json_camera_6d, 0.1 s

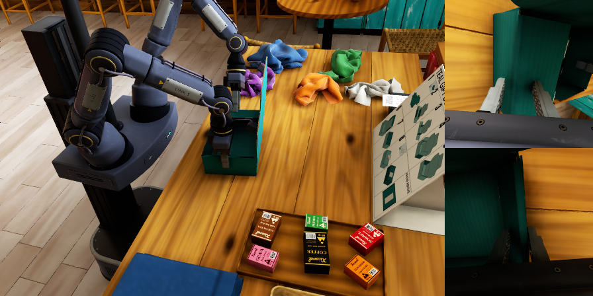R 13 39 1156, 9 75 65, -16 66 -74, 25. L 48 -140 1318, -2 99 10, -18 10 -98, 40. Base. Camera 808, -9 -77 -63
{"right": {"position": [0.013, 0.039, 1.156], "rotation": [0.983, 0.040, -0.181, -0.162, 0.657, -0.736], "gripper": 0.025}, "left": {"position": [0.048, -0.140, 1.318], "rotation": [0.983, 0.039, -0.181, -0.184, 0.099, -0.978], "gripper": 0.040}, "base": [0.000, 0.000, 0.000]}

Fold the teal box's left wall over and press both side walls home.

{"right": {"position": [0.013, 0.040, 1.156], "rotation": [0.982, 0.039, -0.183, -0.163, 0.659, -0.734], "gripper": 0.024}, "left": {"position": [0.048, -0.129, 1.319], "rotation": [0.983, 0.042, -0.178, -0.183, 0.228, -0.956], "gripper": 0.040}, "base": [0.000, 0.000, 0.000]}
